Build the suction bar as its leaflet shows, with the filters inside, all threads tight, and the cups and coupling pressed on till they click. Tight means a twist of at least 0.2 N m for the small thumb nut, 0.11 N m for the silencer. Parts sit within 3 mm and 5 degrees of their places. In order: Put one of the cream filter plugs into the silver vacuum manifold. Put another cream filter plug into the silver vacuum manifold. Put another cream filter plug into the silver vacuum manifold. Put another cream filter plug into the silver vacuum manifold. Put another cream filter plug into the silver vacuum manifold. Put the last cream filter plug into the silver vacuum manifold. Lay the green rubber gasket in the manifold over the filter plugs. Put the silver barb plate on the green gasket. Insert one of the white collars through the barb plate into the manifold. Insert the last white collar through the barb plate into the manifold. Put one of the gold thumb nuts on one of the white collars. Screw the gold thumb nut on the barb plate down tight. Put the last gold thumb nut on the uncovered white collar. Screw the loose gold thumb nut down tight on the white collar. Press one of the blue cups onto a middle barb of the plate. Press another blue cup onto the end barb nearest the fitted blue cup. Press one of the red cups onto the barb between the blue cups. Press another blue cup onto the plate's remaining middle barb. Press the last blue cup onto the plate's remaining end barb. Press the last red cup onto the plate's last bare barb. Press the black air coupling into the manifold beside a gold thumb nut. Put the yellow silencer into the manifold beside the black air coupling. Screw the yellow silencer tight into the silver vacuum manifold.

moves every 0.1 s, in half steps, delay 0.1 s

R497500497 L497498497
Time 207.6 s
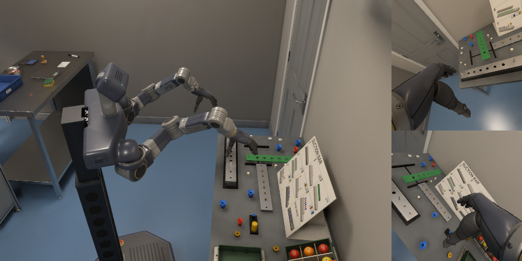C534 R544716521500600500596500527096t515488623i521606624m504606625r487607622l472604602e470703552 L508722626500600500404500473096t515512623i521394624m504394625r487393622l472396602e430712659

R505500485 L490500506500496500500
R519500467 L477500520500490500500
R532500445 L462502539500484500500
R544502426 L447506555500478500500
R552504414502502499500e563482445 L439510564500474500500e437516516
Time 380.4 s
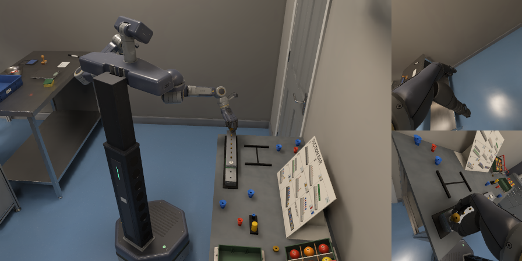C534 R550773652501600501533501406017t515531624i524562625m507564625r490542556l478541552e464707661 L382710757501600500500500400096t515512623i521394624m504394625r487393622l472396602e324699695

R503500497500616503500e630466506
R502500496500616503500
R502500496501616502500e626466480
R502500496501616502500
R502500496503598503500
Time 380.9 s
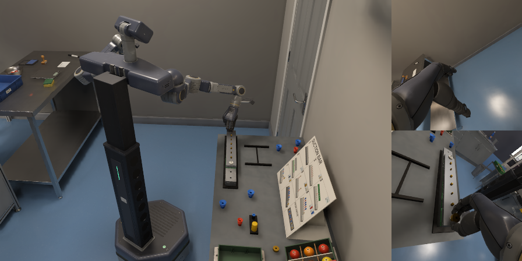C534 R550773651501600499431500428017t515531624i524562625m507564625r490542556l478541552e496699658 L382710757500600500500500400096t515512623i521394624m504394625r487393622l472396602e324699695

R502498496503552503500
R502498496501516502500t504513496m499492497r499501499l500501499
hold
hold
Rt502508498i499495499m500495498
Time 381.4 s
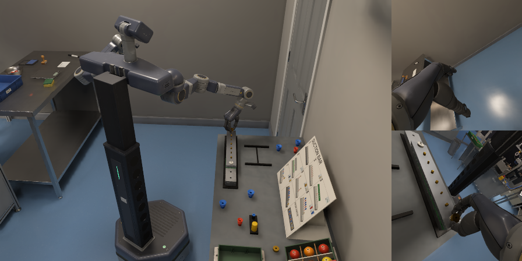C534 R550773651500600500416500446017t516531624i524562625m506564625r489543555l478542551e501698656 L382710757500600500500500400096t515512623i521394624m504394625r487393622l472396602e324699695

R502500496t500501500i500499500m500499500
Rt499499500i500501500m500501500
R500500497500490500500t499498500i500502500m500503500
R500500497500450500500t500497500i500503500m500504500e469506514
R499500498502410499500t500494500i500507500m500506500r500499502l500499501
R497500500502390499500m500504500r501499504l501497503e403526529
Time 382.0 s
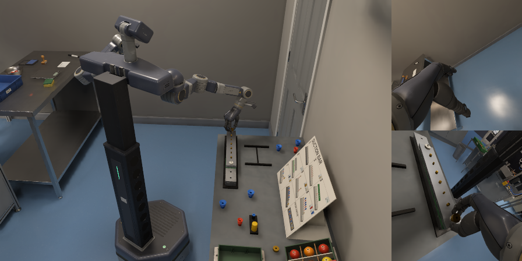C534 R551773651500600500433500426024t515528624i524566626m506568625r489543555l478542551e493700659 L382710757500600500500500400096t515512623i521394624m504394625r487393622l472396602e324699695

R496498498500386500500i499504500m500502500r501498507l500499503
R496498498500386500500l501499506e380534509
R499500498499384498500t500499500l501499505
R499500496499384498500r500500502l500500503e383532485
R499498496499388498500r500500502l500500502
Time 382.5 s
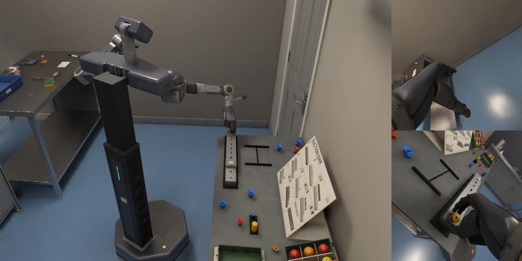C534 R550773652500600501534501406033t515523624i524571626m506571625r490540563l479539558e461708661 L382710757500600500500500400096t515512623i521394624m504394625r487393622l472396602e324699695

R499500496500400497500e421512479
R500500497502412499500r500500502
R499500496500418500500e464508486
R500500494500422500500l501499501e472532477
R500500494502424499500
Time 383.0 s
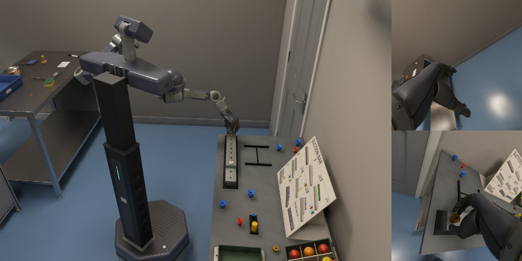C534 R549773651499600501594501467033t515523624i523571626m506571625r491540565l478540559e447712655 L382710757500600500500500400096t515512623i521394624m504394625r487393622l472396602e324699695

R500500494502422499500e501558465
R502500496499416498500
R502498499500408500500
R500500497503400500500
R500502497503392500500e586570446
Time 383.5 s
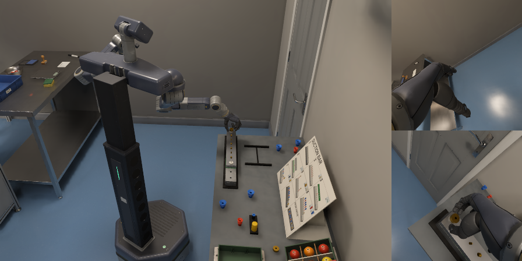C534 R550773651500600500589500545033t515523624i523571626m506571625r491540566l479539560e454733642 L382710757501600500500500400096t515512623i521394624m504394625r487393622l472396602e324699695

R499502496501420502500
R497502497501466502500
hold
hold
R499500496501500502500
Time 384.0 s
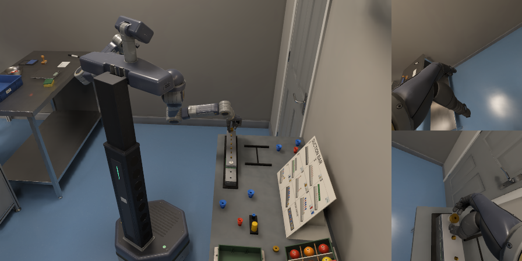C534 R550773651500600500560500580033t515523624i523571626m506571625r491540566l479539560e463738638 L382710757500600500500500400096t515512623i521394624m504394625r487393622l472396602e324699695

hold
Rt500505500i500493500m500494500
Rt500511500i500487500m500488500
Rt500511500i500491500m500488500
R499498498500502500500t500504500m500495500
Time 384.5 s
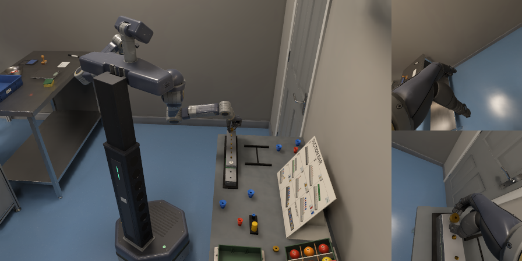C534 R550773651500600501560500580020t515529625i524564626m506563625r491540566l479539560e464738638 L382710757500600500500500400096t515512623i521394624m504394625r487393622l472396602e324699695

Rt500502499i499495498m500500499
Rt501508498i499492498m500497498r499500499l500501498
R500500497500514500500t502513496i499490497m500494497r500500497l500500497
R500500497500556500500t502515495i499490497e450476522
R499500498500590500500t502516496i498489497m500493498r500500497l501500497
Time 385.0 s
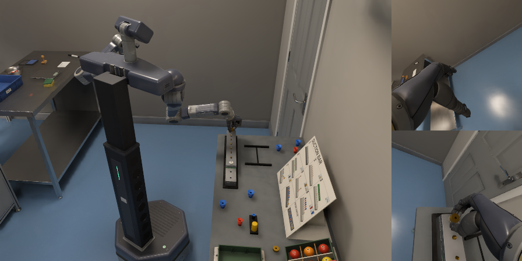C534 R550773651500600500569500573017t514529624i524562626m506561625r490540564l479539558e458735640 L382710757500600500500500400096t515512623i521394624m504394625r487393622l472396602e324699695

R499500498500598500500i498490497m500494498r500500497
R500500500498596501500t504515496l501501498
R500500500498588501500r500500497l500500498
R500500500498580501500
R500500500498578501500r500501497l500500498
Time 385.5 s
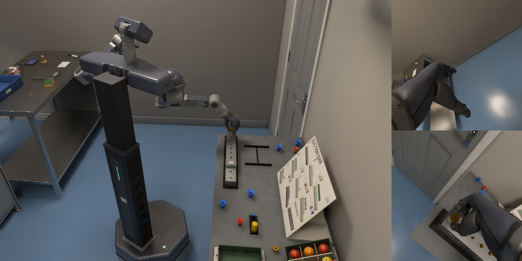C534 R550773651499600501600501494017t513530624i525562626m506561625r491540560l479539554e447714654 L382710757500600500500500400096t515512623i521394624m504394625r487393622l472396602e324699695

R501500502500580500500
R501500502499582498500
R503500500498586501500t505515496r499501499l500501499
R503500500498598501500e574488520
R503500500500608500500
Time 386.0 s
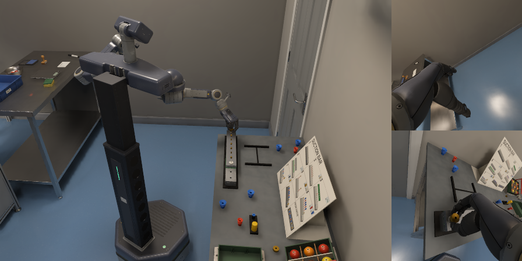C534 R550773651499600500566501425017t513530624i525562626m506561625r490541557l479540552e457709660 L382710757501600500500500400096t515512623i521394624m504394625r487393622l472396602e324699695

R504500499500612500500t506515495r500501499l500501499e612470519
R504500499501612502500
R506500498501612502500e628466497
R506500498500612503500
R506500495501612502500e619468475
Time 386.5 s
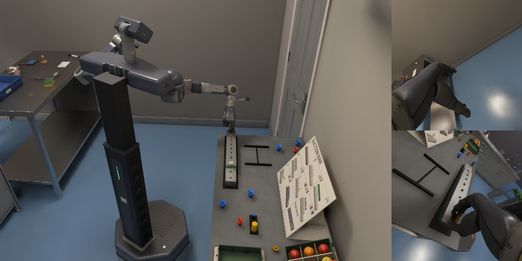C534 R549773651500600500468500405017t514530624i525562626m506561625r490542556l478541551e488702661 L382710757501600500500500400096t515512623i521394624m504394625r487393622l472396602e324699695

R506500495501598502500e595474472
R506498495501558502500e552484481
hold
hold
Rt506513496
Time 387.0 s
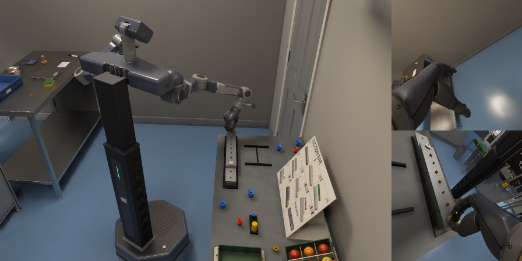C534 R550773651499600500422499438017t514530624i525562626m506562625r490542556l478541551e500698657 L382710757500600500500500400096t515512623i521394624m504394625r487393622l472396602e324699695

Rt503506499i499495499m500497499
Rt500499500i500501500m500501500
R505500496500492500500t500498500i500502500m500502500
R505500496500456500500t500497500i500503500m500503500
R502500496502420499500t500496500i500503500m500503500e433520521
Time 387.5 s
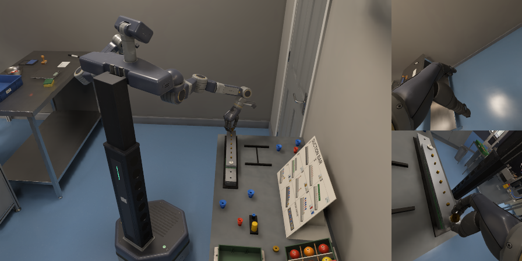C534 R550773651499600500432500427022t514528624i525565626m506565626r490542556l478541551e497699658 L382710757500600500500500400096t515512623i521394624m504394625r487393622l472396602e324699695

R500500497502402499500t501494500i499508499m500507499r500498502l500499502
R499498498502398499500t501496500i499506499m500507499r500498506l501498505e398528518
R497498497499398498500t501498500m500504499l500499504
R499498496499398498500m500501500e392530499
R500500497500398500500i500499500m500499500r500500502l500500502
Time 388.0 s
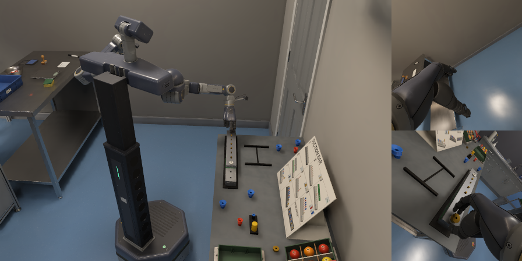C534 R550773651500600501520501402034t514523624i524572625m506572625r490540562l478540555e469707662 L382710757500600500500500400096t515512623i521394624m504394625r487393622l472396602e324699695

R500500497500400500500r500500502e406522484
R500500497502402499500r500500502
R499500498502406499500r500500502l500500502
R499500496500412500500r500500502
R499502493500418500500r500500502e470528475
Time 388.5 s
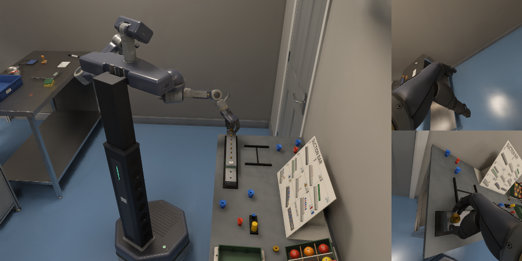C534 R550773651499600500590501456033t514523624i524571625m506571625r490540565l478540558e449710657 L382710757501600500500500400096t515512623i521394624m504394625r487393622l472396602e324699695

R500502494502422499500l501500501e482566455
R502500496502420499500e496578447
R500498497502418499500
R500498500502442499500
R500500500500476500500
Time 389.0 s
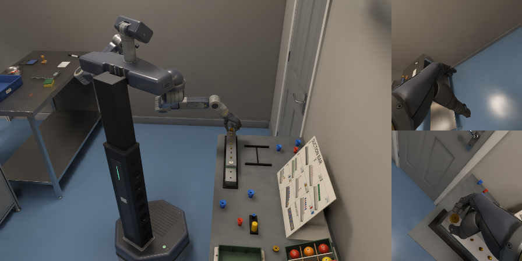C534 R550773651500600500597500523033t514523624i524571625m506571625r490540566l479540559e448728645 L382710757500600500500500400096t515512623i521394624m504394625r487393622l472396602e324699695

hold
hold
R499500496501500502500
R499500496
Rt501505500i500494500m500495500
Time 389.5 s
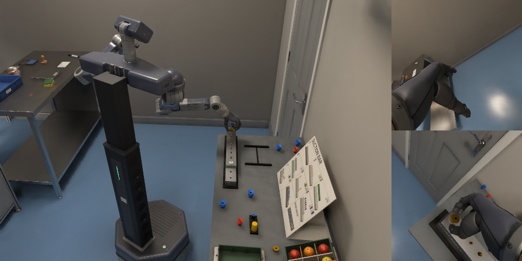C534 R550773651500600500597500526033t514523624i524571625m506571625r490540566l479540559e449728645 L382710757500600500500500400096t515512623i521394624m504394625r487393622l472396602e324699695

Rt501511500i500488500m500489500
Rt500511500m500489500
R502500499500502500500t500504500m500495500
Rt501507497i499495498m500497498
R500502497t502521493i498489496m500492496r500500497l500500498
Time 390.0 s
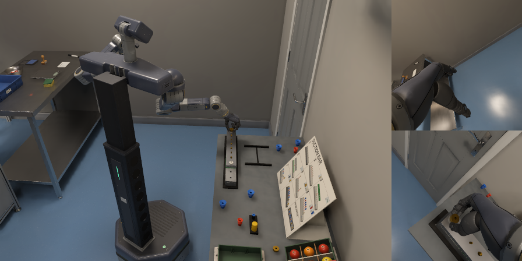C534 R550773651500600500597500525019t515528625i524562626m506563625r490540566l479540559e449728645 L382710757500600500500500400096t515512623i521394624m504394625r487393622l472396602e324699695

R500502497500508500500t503526490i497488495m500490495
R500500497500534500500i497487496m499490496r500500497l501500497
R502500496501558502500t503526490i497487495m499489495r500500497
R502500496501568502500r500500497l501500498
R502500496498562501500t505525491i498486495r500500497l500500498
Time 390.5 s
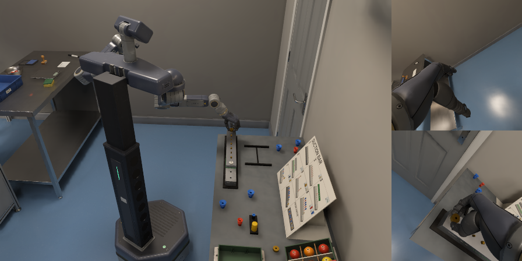C534 R550773651499600501599501488016t513531624i524561625m506562625r490540562l479540556e447718652 L382710757500600500500500400096t515512623i521394624m504394625r487393622l472396602e324699695

R502498496499536498500r500500497l500500498
Rt507524492i497488496m500489496l500500498
Rt508527490i497487495m500488495r500501497l500501498
Rt509530488i496485494m500486494l500501498
R502500496498504501500t509534485i496483493m500485493
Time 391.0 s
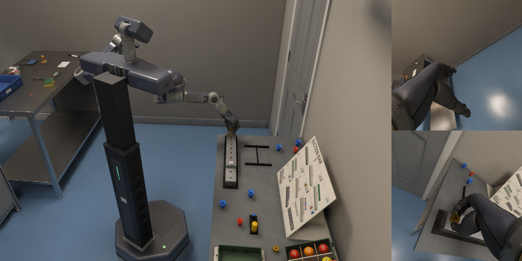C534 R550773651500600501596500473016t512531624i525560625m506562625r490541557l479541552e446715654 L382710757500600500500500400096t515512623i521394624m504394625r487393622l472396602e324699695

R502500496498518501500m499485493r499501499l500501499
R500500494501530502500t509534485
R500500494501534502500r500501499l500501499
R500500494500536500500
R500500494500536500500e518492511
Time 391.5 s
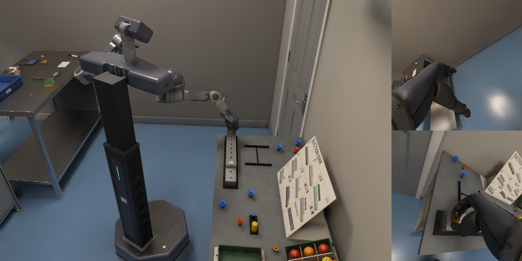C534 R550773651500600501586501450015t513531624i524560625m505561625r490542556l478542551e449714655 L382710757500600500500500400096t515512623i521394624m504394625r487393622l472396602e324699695

R500500494500532500500t510534485r499501499
R499500493500518500500
hold
hold
R500500494500516503500
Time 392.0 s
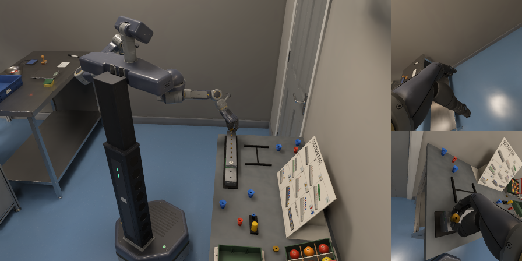C534 R550773651500600501578500438015t513531624i524560625m505561625r490542556l478542551e451713656 L382710757500600500500500400096t515512623i521394624m504394625r487393622l472396602e324699695

R500498494498532501500
R500498494500536500500
R499500493500536500500
R499500493501536502500e532486512
R499498493500534503500
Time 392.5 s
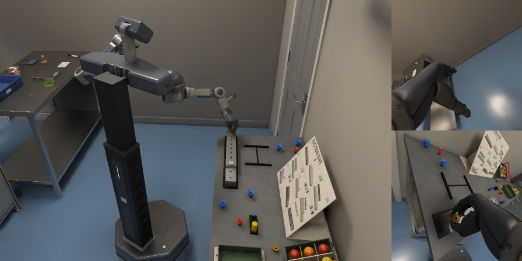C534 R550773651500600501555500417015t513531624i524560625m505561625r490542556l478542551e457711659 L382710757500600500500500400096t515512623i521394624m504394625r487393622l472396602e324699695

R499498493498522501500
Rt512534484i496482492r500501500
hold
hold
R498500494501516502500
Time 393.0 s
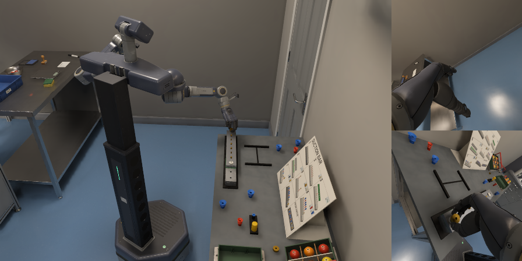C534 R550773651500600500548500412015t512531624i524560625m505561625r490543556l478542551e460711659 L382710757500600500500500400096t515512623i521394624m504394625r487393622l472396602e324699695

R498500494501532502500
R499498493501536502500
R498498494501536502500
R498498494500538503500e541484507
R498498494500536503500t515534484
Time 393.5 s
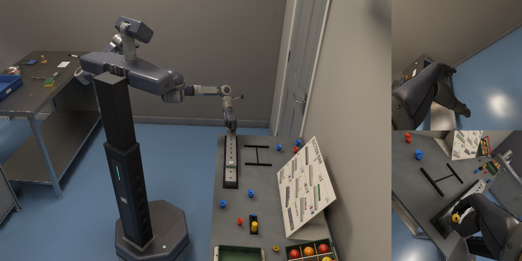C534 R550773651500600500518500402015t511531624i523561625m505560624r490543556l478542551e468708661 L382710757500600500500500400096t515512623i521394624m504394625r487393622l472396602e324699695

R500500494500522500500
R502500496
hold
hold
R500500497501514502500t516535484m500487494
R500500497501528502500
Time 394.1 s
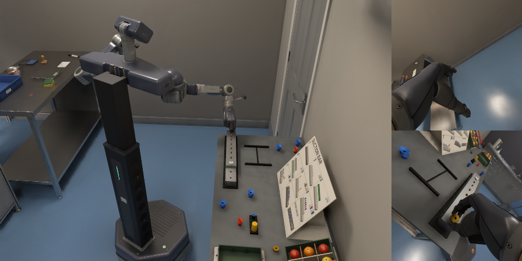C534 R549773651500600500508500400015t511530624i523561625m505560624r490543556l478542551e472707661 L382710757501600500500500400096t515512623i521394624m504394625r487393622l472396602e324699695

R500500497503534500500e541482504
R502498499503532500500
R503498497501520502500t518535484i497480492m500491495
hold
R503498497502504499500
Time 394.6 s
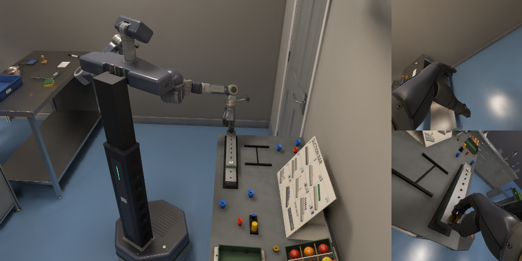C534 R549773651499600500485500401014t510531624i524561625m506558623r490543556l478542551e478705661 L382710757500600500500500400096t515512623i521394624m504394625r487393622l472396602e324699695

hold
Rt519534483i496478491
Rt515527489i497483494m500493497
Rt506509498i499494498m500497499
Rt500499500i500501500m500501500
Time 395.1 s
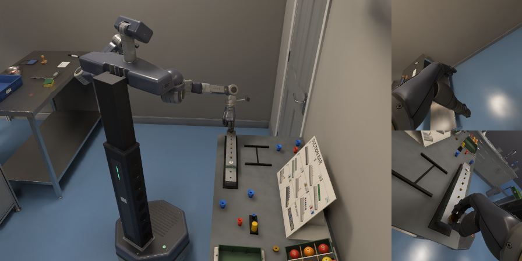C534 R549773651500600500485500401014t510531623i524562626m506558624r490543556l478542551e478705661 L382710757500600500500500400096t515512623i521394624m504394625r487393622l472396602e324699695

Rt500498500i500502500m500502500
R503500497t501498500i500504500m500503500
R502500499501500502500t502497500i500504500m500504500
Rt505490500i500510500m500513501r500498504l500498504
Rt506490500i500508500m500513501r500499504l500499503
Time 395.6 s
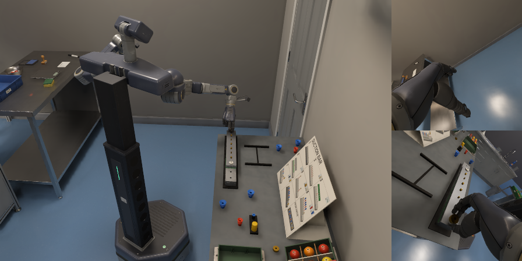C534 R549773651500600500484500401024t509526624i524566626m506563624r490543556l478542551e479705661 L382710757500600500500500400096t515512623i521394624m504394625r487393622l472396602e324699695

Rt505494501m500508501r500498507l501498506
Rt502499501r500499504l501500503
R499498498t501502500r500500503l500500503
R500486497t500502500r500500502l500500502
R500470497r500500502
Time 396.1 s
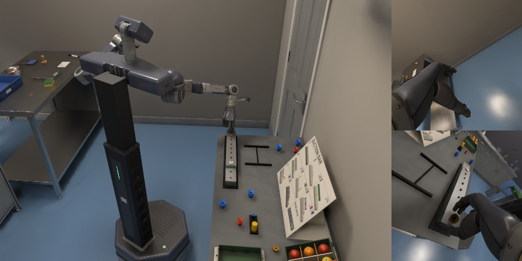C534 R549772651499600500484500401039t515520624i524573626m506573625r490541563l478540557e479704662 L382710757500600500500500400096t515512623i521394624m504394625r487393622l472396602e324699695

R500454497r500500502
R500444497r500500502l501500501
R500446497e497474508
R500460497r500499501l500499501e498476507
R502478496
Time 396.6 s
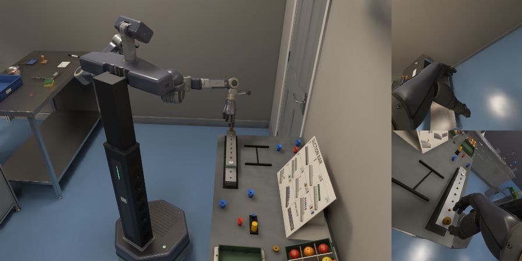C534 R549759651500600501484500401038t515520624i524573626m506573625r490541566l479540559e477698664 L382710757500600500500500400096t515512623i521394624m504394625r487393622l472396602e324699695

hold
hold
R500500497l501500500
B499499500
B496495500
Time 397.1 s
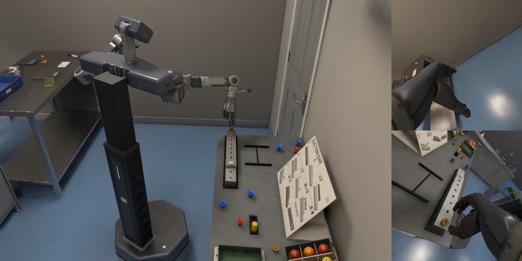C534 R549758651499600500484500401038t515520624i524573626m506573625r490540566l479539560e477698664 L382710757500600500500500400096t515512623i521394624m504394625r487393622l472396602e324699695

B489486500
B480475499
B472466499
B467459498
B463455498
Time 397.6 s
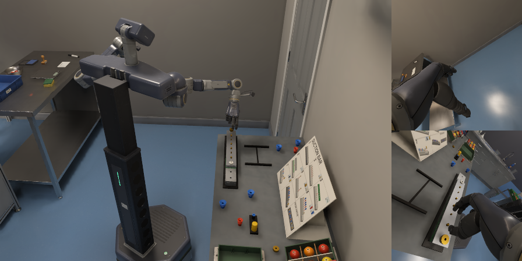C534 R555758632499600500484500401038t515520624i524573626m506573625r490540566l479539560e483698645 L388710739500600500500500400096t515512623i521394624m504394625r487393622l472396602e329699677

B462453498
B462453499
B464455499
B468460499
B473468499
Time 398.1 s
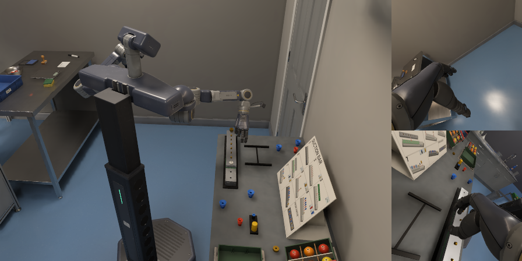C534 R564758600499600500483500401038t515520624i524573626m506573625r490540566l479539560e492698614 L397710708500600500499500400096t515512623i521394624m504394625r487393622l472396602e339699647

B480476499
B488485499
hold
hold
hold
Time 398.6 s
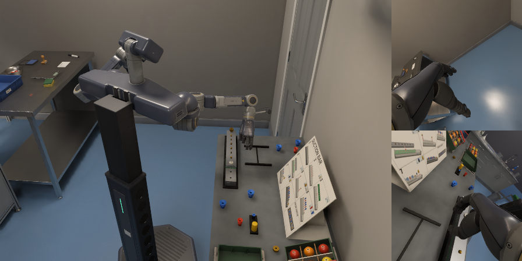C534 R567758591499600500483500401038t515520624i524573626m506573625r490540566l479539560e494698605 L400710699500600500499500400096t515512623i521394624m504394625r487393622l472396602e342699638

hold
hold
hold
hold
hold
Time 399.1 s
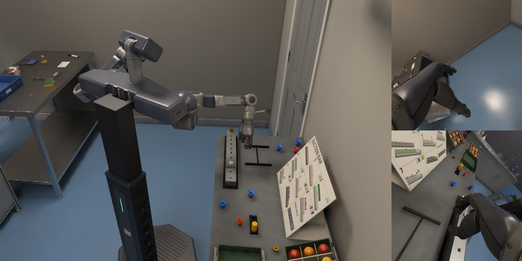C534 R566758591499600500483500401038t515520624i524573626m506573625r490540566l479539560e494698605 L400710699500600500499500400096t515512623i521394624m504394625r487393622l472396602e341699638

hold
hold
R503500473
R505500445
R507502420500502500500
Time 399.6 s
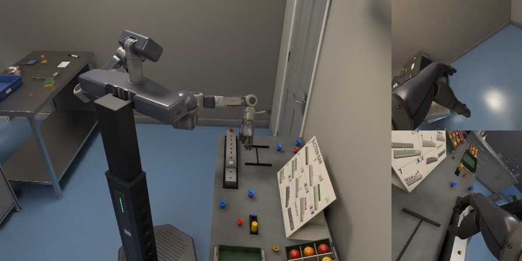C534 R567758586499600500483500401038t515520624i524573626m506573625r490540566l479539560e494699605 L400710700500600500499500400096t515512623i521394624m504394625r487393622l472396602e341699638

R509502401e506514495
R510504393500502500500e516512494 L500498497
R510504390500504500500e520512493
R510506390e528516489
R510506390e533518487
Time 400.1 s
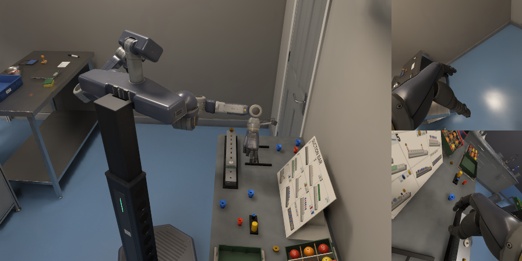C534 R569759558499600501481501402038t515520624i524573626m506573625r490540566l479539560e498703603 L400710700500600500499500400096t515512623i521394624m504394625r487393622l472396602e341699638

R509508389499502498500e539518484
R509508389e545516482
R510510390500502500500e551516476
R510512390500502500500e557516471
R510514390499504498500e559516467
